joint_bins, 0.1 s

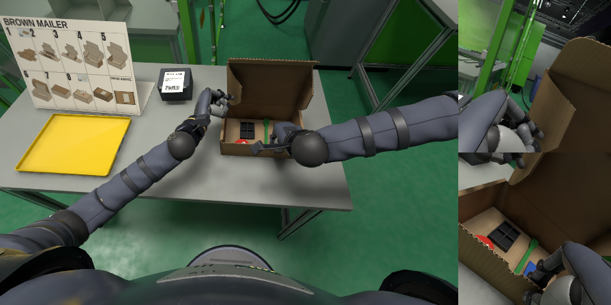R joints 94 38 -126 127 25 -68 109, 467 -116 865, 10 1 -99, 99 9 10, 0, tips 16 38 123, 23 50 125, 6 49 124, -10 43 56, -22 42 51. L joints 20 28 -45 110 -27 -32 118, 577 28 948, 53 -77 -36, -84 -40 -38, 0, tips 21 -44 80, 17 -51 125, 6 -44 74, -10 -40 66, -22 -39 60. Torso joints 692. Camera 116 5 1388, 53 3 -85, 6 -100 0

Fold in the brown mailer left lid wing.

128 128 128 128 128 128 128 0 128 128 128 128 128 128 128 128 128 128 128 128 128 128 128 130 122 127 127 127 119 125 0 128 128 128 128 128 128 128 128 128 128 128 128 128 128 128 128
